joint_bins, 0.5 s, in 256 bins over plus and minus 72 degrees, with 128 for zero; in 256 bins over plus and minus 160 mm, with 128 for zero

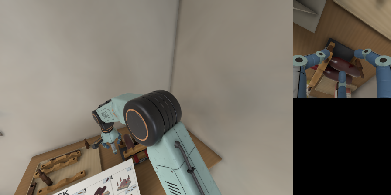R joints -18 30 89 -8 57 21, 530 145 198, 5 -9 -100, 100 2 5, 58, tips 0 -37 146, 32 19 146, -32 19 146. Torso joints 320. Base. Camera 50 168 743, 80 -41 -44, -45 -89 0

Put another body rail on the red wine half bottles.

113 147 99 141 136 137 104 128 128 128 128 128 128 128 128 128 128 128 128 128
